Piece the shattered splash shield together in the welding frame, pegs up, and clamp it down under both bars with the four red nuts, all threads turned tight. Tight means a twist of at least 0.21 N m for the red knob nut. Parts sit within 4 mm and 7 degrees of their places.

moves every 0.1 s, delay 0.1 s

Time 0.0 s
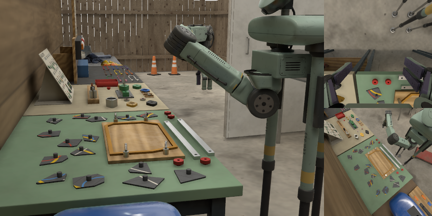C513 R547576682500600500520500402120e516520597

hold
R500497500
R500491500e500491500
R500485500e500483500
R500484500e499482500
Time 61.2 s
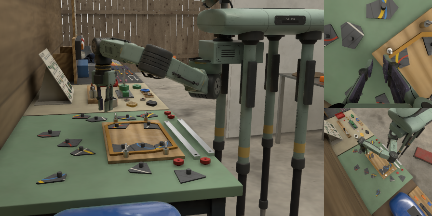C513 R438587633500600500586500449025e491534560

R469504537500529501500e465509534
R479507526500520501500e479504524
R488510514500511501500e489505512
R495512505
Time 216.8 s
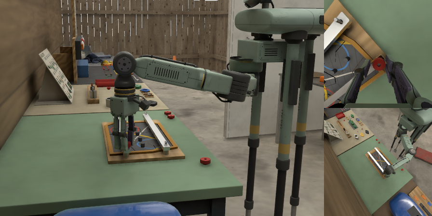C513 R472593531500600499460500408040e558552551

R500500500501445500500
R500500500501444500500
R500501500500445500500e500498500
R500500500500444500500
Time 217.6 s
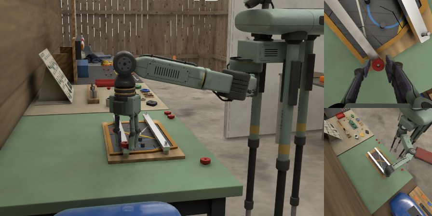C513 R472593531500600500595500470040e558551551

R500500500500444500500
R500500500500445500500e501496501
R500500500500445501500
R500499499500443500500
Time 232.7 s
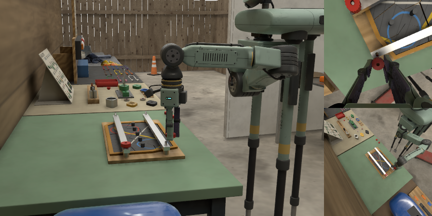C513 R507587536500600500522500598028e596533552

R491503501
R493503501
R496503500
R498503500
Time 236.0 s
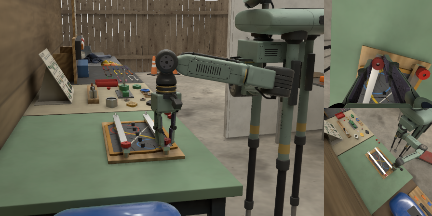C513 R503592537500600500406500465028e592548547

R502502500500555500500
R502502500500555499500e502496501
R501502500500556500500e503490502
R501502499500555500500
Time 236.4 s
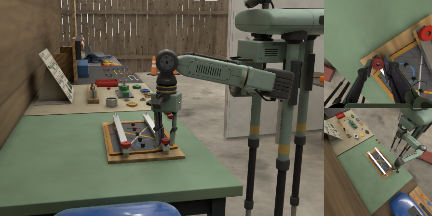C513 R503592537500600500412500548028e592549547

R501502499499552500500e500505499
R501502500500531500500
R501502500500511500500
hold
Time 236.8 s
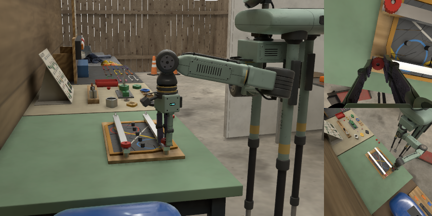C513 R504592537500600500462500592028e592549547

hold
R500502500500488500514
R499502500500474500511
R499501500500460500500e500494501
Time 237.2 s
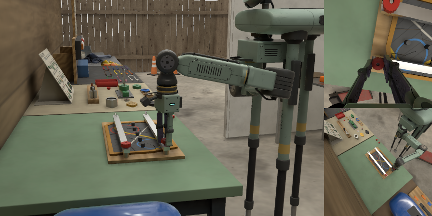C513 R504592537500600500458500591030e592549547

R500500500500450500500e501489502
R500499500500445500500
R500500500500445500500e501490502
R500500500500445500500
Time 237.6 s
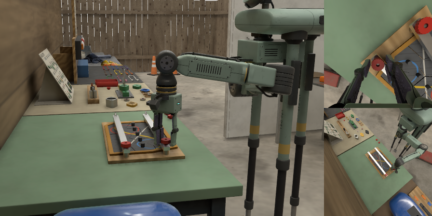C513 R503593537500600500409500541039e592546548

R500499500500444500500e501488503
R500500500500445500500
R500500500500444500500e501489503
R500499500500444500500
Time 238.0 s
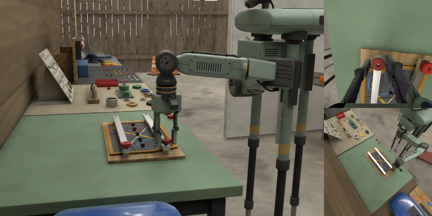C513 R503593537500600500408500461039e592542549

R500499500500444500500e501487504
R500500500500445501500
R500500500500444500500e501486505
R500500501500444500500e500491503
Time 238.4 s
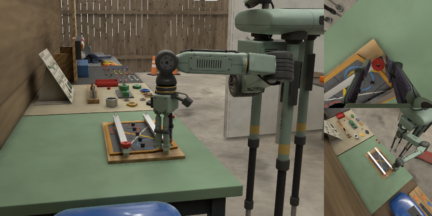C513 R503592537500600500468500405039e593537550

R500499500500445500500e501500500
R500500500500445501500
R500500500500445500500e500500500
R500500500500445500500
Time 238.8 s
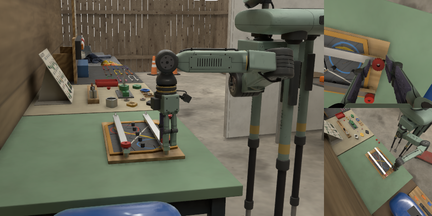C513 R503592537500600500550500414039e593534551

R499500500500444500500
R500499500500445500500e500503499
R500499500500444501500
R500500500500444501500
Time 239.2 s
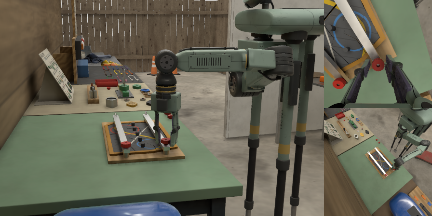C513 R503592537500600500598500480039e592534551

R500500500500444500500e500503499
R500500500500445500500
R500501499500444500500
R500500500500445500500e500487505
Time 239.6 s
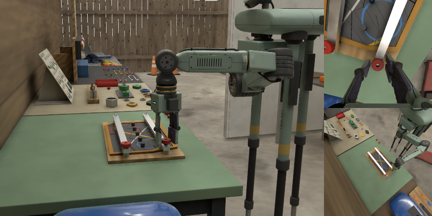C513 R503592537500600500580500560039e593535551

R500499500500448500500
R500499500500468500500
hold
R500500500500498500500
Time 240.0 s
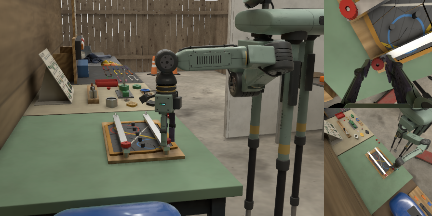C513 R503592537500600500523500597039e592530553

R501500500500500500500
R500500500500502500483
R500500500500512500500
R500500500500524500500e501505498
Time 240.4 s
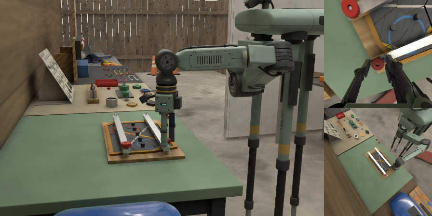C513 R503592537500600500523500597038e592530553

R500500500500539500500
R500500501500550500500e500513495
R500500501500554500500e500511496
R500500501501556500500
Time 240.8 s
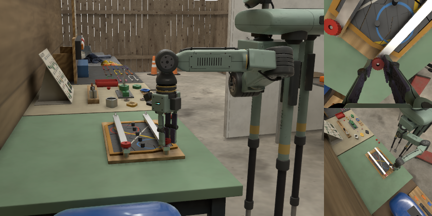C513 R503592537500600499570501572029e593534551

R500500501500556500492e499513496
R500500501500556500500
R500500502500555499500e499510497
R500500502500556499500
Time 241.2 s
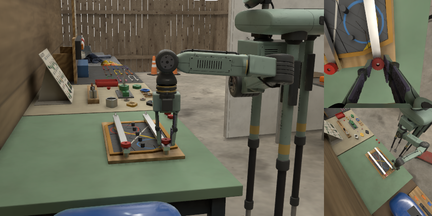C513 R503592537500600499600500496028e593540549

R500500502500557499500e498511497
R500500502500557499500
R500501502500556499500e498509498
R501501502500556499500
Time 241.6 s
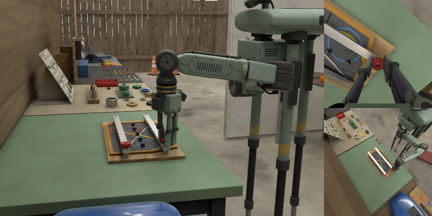C513 R503592537499600500563500423028e592545548

R501501501500555499500e497508498
R501501501500555499500
R501501501500557499500e498506499
R501501501499557499500e500495501
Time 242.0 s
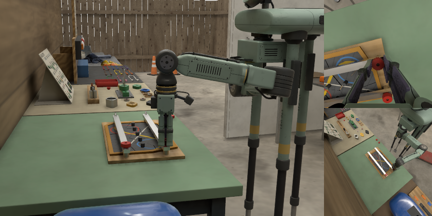C513 R503592537499600500485500401028e592549547

R501501501499556500500e503490502
R501501501499556500500
R501501501499556500500e499505499
R501501501499555500500
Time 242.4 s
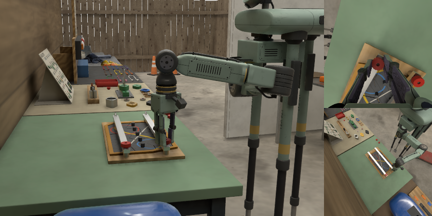C513 R503592537500600500415500447028e592548547

R501501501499556500500e502495501
R501501500500555500500e502489502
R500501500500556500500
R500501500500557500500e500506499
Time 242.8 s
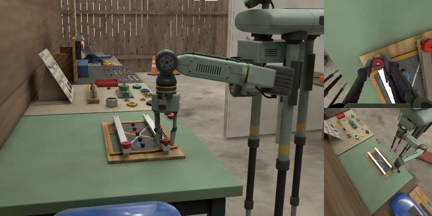C513 R503592537500600500404500526028e592547547

R500501500500556500500
R500501500500552500500e500506499
R500501500500532500500
R500501501500511500500
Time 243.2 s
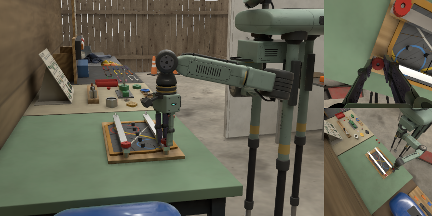C513 R503592537500600500454500589028e591550547

hold
hold
R500500500
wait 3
R500500501500488500515
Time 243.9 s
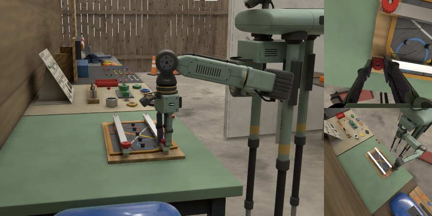C513 R503592537500600500463500593028e591550547

R500501501500475500511
R500501501500461500500e501494501
R500500500500451500500
R500499500500446500500e502490502
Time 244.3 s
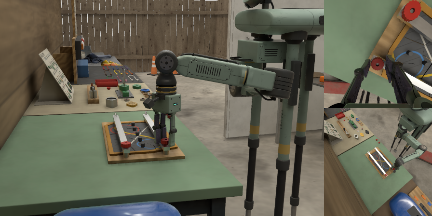C513 R503592537500600500426500568039e591549547

R500500500500444500500
R500500499500444500500e502491502
R500500500500444500500
R500500500500444500500e503488503
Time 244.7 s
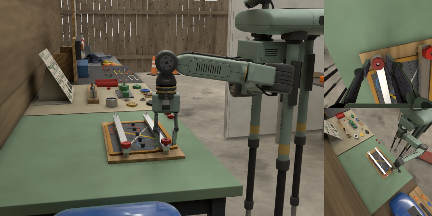C513 R503592537500600500400500490039e592546548

R500500500500445500500
R500500500500444500500e502489503
R500500500500444501500
R500500500500445500500e501487504
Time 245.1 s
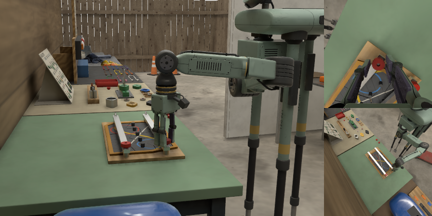C513 R503592537500600500441500419039e592541549

R500500500500444500500
R500499500500445500500e500488504
R500499501500444500500
R500500500500445500500e500500500
